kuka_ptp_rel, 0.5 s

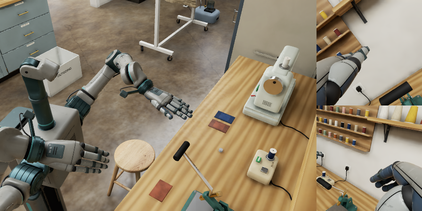R joints 170 75 79 103 -29 -105 82, 362 -241 521, 26 50 -83, 96 -2 29, 93, tips 15 -10 122, 21 103 119, 4 105 123, -13 105 119, -28 101 98. L joints 141 50 82 107 -68 -74 70, 524 65 417, 36 -21 -91, -88 25 -41, 26, tips 55 -104 74, 26 -140 92, 5 -150 97, -18 -141 93, -39 -120 81. Torso joints 780. Camera 652 -698 1148, -16 75 -65, 97 24 4

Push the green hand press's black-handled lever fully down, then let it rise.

R: PTP_REL {A1 0.10, A2 -0.12, A3 0.05, A4 -0.10, A5 0.12, A6 -0.12, A7 0.11}
L: PTP_REL {A1 -8.25, A2 -9.85, A3 -4.72, A4 -3.20, A5 -18.95, A6 9.13, A7 5.14}
L: GRIP(26.4)
L: SET_thumb({thumb_x -0.2, thumb_y 0.3, thumb_z 0.4})
